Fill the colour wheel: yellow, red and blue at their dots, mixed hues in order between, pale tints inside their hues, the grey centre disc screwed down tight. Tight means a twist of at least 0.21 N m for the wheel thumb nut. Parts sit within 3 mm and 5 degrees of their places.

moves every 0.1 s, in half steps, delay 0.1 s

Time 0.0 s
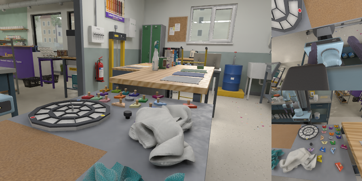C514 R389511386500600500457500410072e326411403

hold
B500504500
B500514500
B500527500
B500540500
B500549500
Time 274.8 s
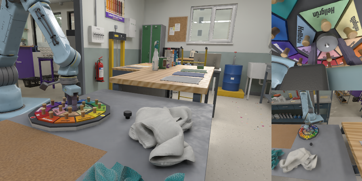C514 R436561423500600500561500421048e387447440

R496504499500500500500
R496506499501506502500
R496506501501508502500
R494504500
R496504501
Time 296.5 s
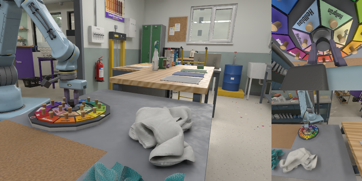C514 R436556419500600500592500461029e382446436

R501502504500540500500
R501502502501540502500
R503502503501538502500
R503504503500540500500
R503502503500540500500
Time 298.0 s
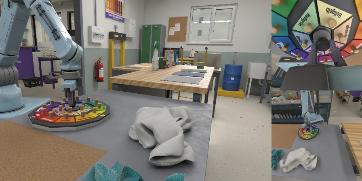C514 R439556422500600501510501400029e387446444

R504502499502540501500
R504502499502540501500
R504504499500538500500
R504504499500538500500
R504502499502538501500
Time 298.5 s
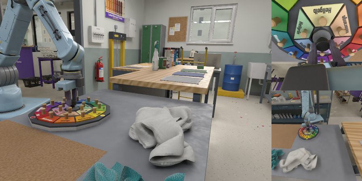C514 R441556422501600500469501405029e389447447

R505502497502538501500
R505502497500540500500
R505502497500540500500
R505502497502538501500
R505504497500538500500
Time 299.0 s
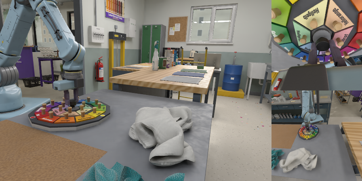C514 R442556421500600501437501423029e391448450

R503502497500538500500
R504502495500540500500
R504502495500538500500
R504504495502538501504
R504502495500538500500
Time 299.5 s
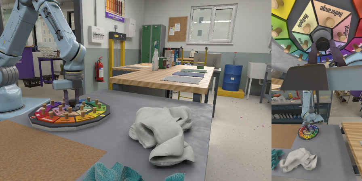C514 R443556420501600500415501447029e393448452

R504502495500538500500
R502502494500538500500
R502502494500538500500
R502504494500538500500
R502502494500538500500
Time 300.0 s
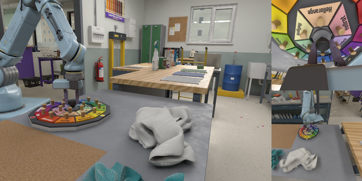C514 R443556419501600500401501485029e395450455

R500502494500540500500
R500502494500538500500
R500502494500538500500
R500502494500540500500
R500504494502538501500
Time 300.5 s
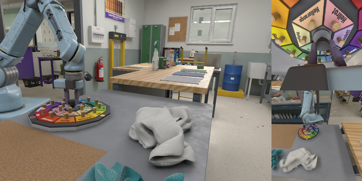C514 R443556417501600500403501522029e397451458

R498502493502538501500
R498502493500538500500
R497502495500538500500
R497502495500538500500
R497502495500538500500
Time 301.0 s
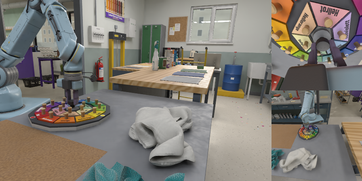C514 R443556416501600500415501553029e399452460

R497504495500538500500
R495502494500538500500
R495502494500538500500
R495502496500538500500
R495502496500538500500
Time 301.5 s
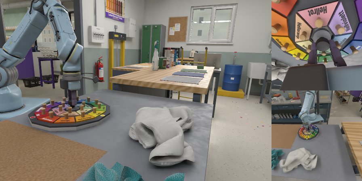C514 R442556415501600500443501582029e401454464

R495504496502532501500
R497504497502522501500
R499502498500512500500
R498502499
hold
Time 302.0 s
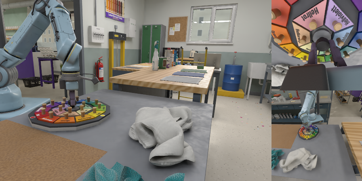C514 R441556415501600500459500591029e402455466

hold
R498502499500500500490
hold
hold
hold
hold
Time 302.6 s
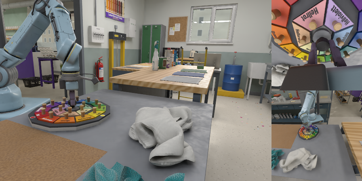C514 R441556415501600500460501591028e402455466

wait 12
R500502500499500502500
R498502499499512502500
R499504498502524501500
R500504500500530500500
R500502500500530500500
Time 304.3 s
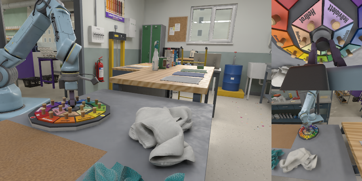C514 R441556414501600500474500597028e403456468

R502502501500530500500
R500502500500530500500
R500502500500530500500
R500502500500530500500
R499502502500530500500
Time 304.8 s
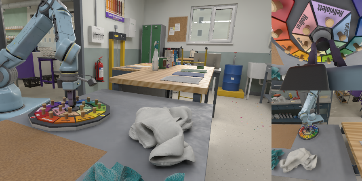C514 R440556414501600500502500600028e405458471

R501502502500530500500
R499502502502532501500
R499502502502532501500
R501502502500530500500
R501502504500530500500
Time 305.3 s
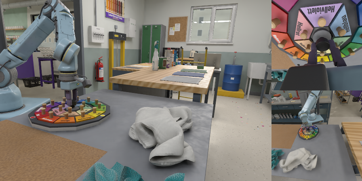C514 R439556414500600500531500595028e407460475

R501502504500532500500
R501502504502532501500
R503502505502530501500
R500502506500526500500
R503502505500516500500
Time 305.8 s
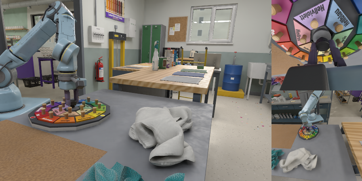C514 R438556415500600500556500583028e409463478

hold
hold
R505502506500506500500
R506502508500534500500
R507502512502562501500
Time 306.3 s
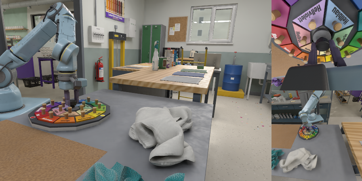C514 R438556415500600500563500578028e410463479

R509502513500576500500
R511502512500576500500
R511502512500576500500
R511502512500572500500
R508502507500554500500
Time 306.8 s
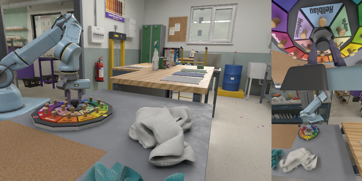C514 R438556418500600500599500513028e417475490

R511502505500538500500
R509502505500530500500
R508502507500530500500
R507502504500530500500
R507500504500528500500
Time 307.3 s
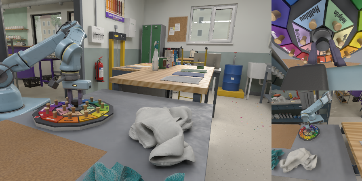C514 R439556419500600500599500484028e419480494

R507500504500528500500
R507500504500528500500
R508500502500526500500
R508500502500522500500
R508502502500522500500
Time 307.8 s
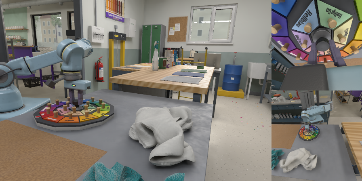C514 R440556420500600500591500459028e427501500

R507502504500522500500
R508502502500522500500
R508502502500522500500
R508502502500522500500
R508502502500522500500
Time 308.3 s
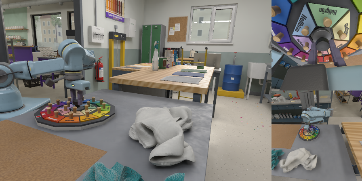C514 R441556421500600500579501439028e433521500

R508500502500522500500
R508500502500520500500
R506500502500512500500
hold
hold
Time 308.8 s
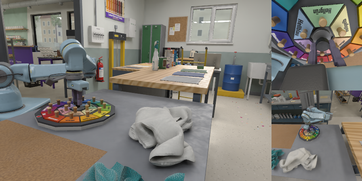C514 R442556422500600500570501428028e434530499

R500500500500500500516
hold
hold
hold
hold
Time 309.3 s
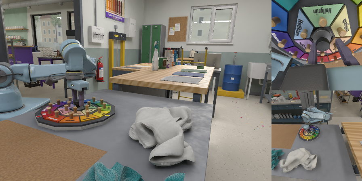C514 R442556422500600500570501428044e434530499

hold
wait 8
R500500500500488500500
R500500500500464500500
R501500498500446500500
R502500499500440500500
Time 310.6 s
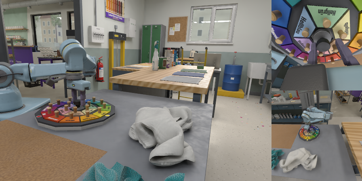C514 R442556422499600500585501447044e433526500

R502500501501440498500
R502500501501438498500
R504500501499438498500
R502500501499438498500
R502500501501438498500
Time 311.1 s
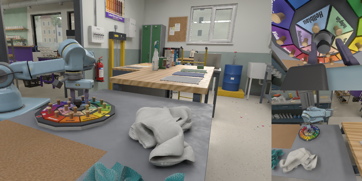C514 R441556422500600500600500502044e431517502

R502500499500522500500
hold
hold
hold
hold
